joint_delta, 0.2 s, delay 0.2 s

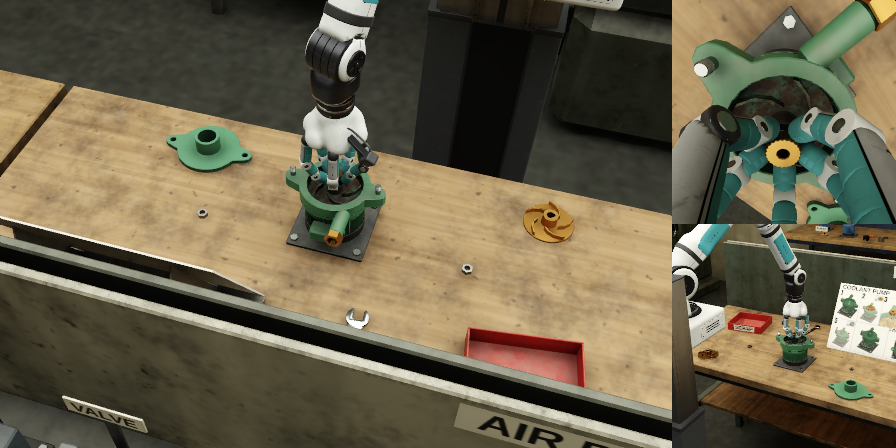R joints 23 42 107 0 31 73, 527 -195 134, 0 0 -100, -10 -100 0, 20, tips 0 -19 146, 18 -5 146, 11 14 146, -10 15 146, -18 -6 147. Torso joints 830. Base. Camera 1416 53 1090, -62 -17 -76, -27 96 1

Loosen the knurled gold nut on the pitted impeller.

R499497503497499005485t500511494i485503492m492490493r508487492l516506491 B500500500
